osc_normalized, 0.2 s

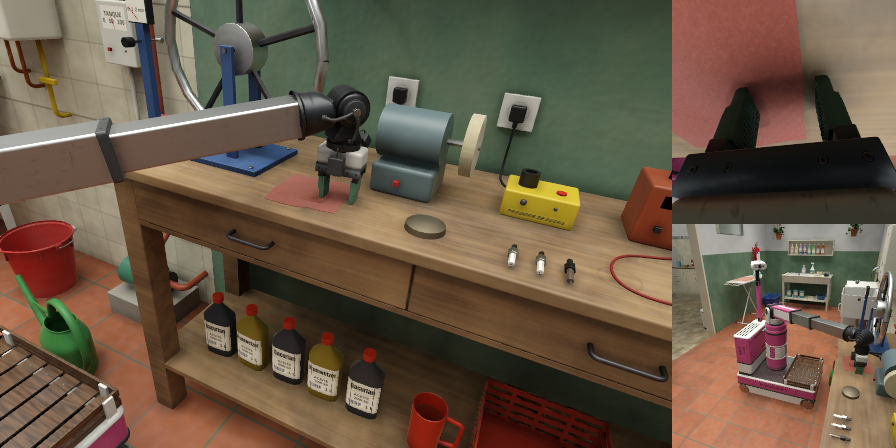R 705 -721 13, 0 2 -100, 12 -99 -2, 55. Camera -45 -1042 379, 81 35 -48, 43 -90 7

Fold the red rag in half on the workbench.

[-0.004, 0.015, 0.000, 0.000, 0.000, 0.000, 0.07]
